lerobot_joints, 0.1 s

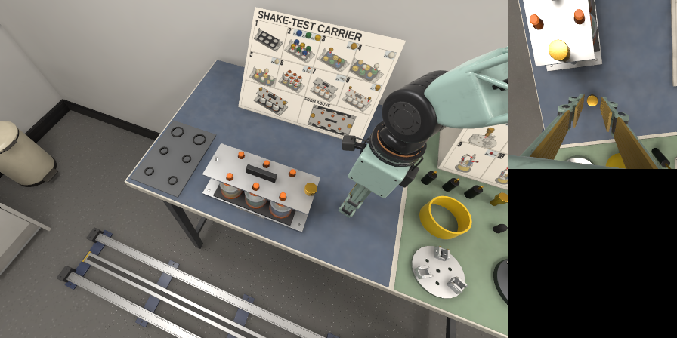R joints 35 33 114 0 33 -20, 592 -386 48, 0 0 -100, -25 -97 0, 43. Torso joints 59. Base. Camera 713 -27 680, 20 -47 -86, -92 -39 0
{"j1.pos": 34.5, "j2.pos": 32.6, "j3.pos": 114.2, "j4.pos": 0.3, "j5.pos": 33.3, "j6.pos": -20.1, "grip.pos": 24, "t1.pos": 59.0, "forward.pos": 0.0, "left.pos": 0.0, "turn_left.pos": 0.0}

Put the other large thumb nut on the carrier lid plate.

{"j1.pos": 34.5, "j2.pos": 33.3, "j3.pos": 114.7, "j4.pos": 0.3, "j5.pos": 32.0, "j6.pos": -20.1, "grip.pos": 22, "t1.pos": 59.0, "forward.pos": 0.0, "left.pos": 0.0, "turn_left.pos": 0.0}
